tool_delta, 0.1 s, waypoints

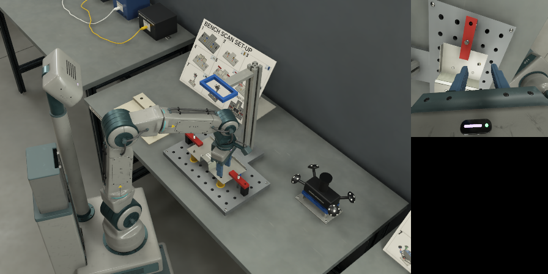R 86 1385 1238, 0 100 0, -51 0 -86, 46. Base. Camera 1504, 1 70 71, 100 -2 0

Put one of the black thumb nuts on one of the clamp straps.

R417506501499499435500 B500500500
